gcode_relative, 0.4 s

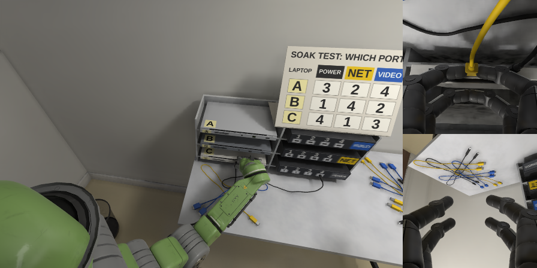R 498 -519 1110, 70 -26 -66, 34 94 0, 45, tips 18 -30 146, 18 31 146, -18 31 146, -18 -31 147. L 698 61 857, 76 19 -62, -25 97 -1, 9, tips 19 14 130, 18 -11 131, -18 -5 131, -18 5 131. Base. Head 25 41. Camera 109 33 1519, 68 32 -66, 42 -91 0

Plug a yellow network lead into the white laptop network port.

T1 G91 G1 X-0.4 Y-0.1 Z0.1 A0.0 B0.0 C0.0 S44.7
T2 G91 G1 X-0.8 Y-0.8 Z-0.4 A0.0 B0.0 C0.0 S9.5
T2 M100 (thumb) 0.1 20.0 12.8
T2 M100 (index) 0.0 -28.5 22.4
T2 M100 (middle) 0.0 -28.1 24.1
T2 M100 (ring) 0.0 27.9 24.0
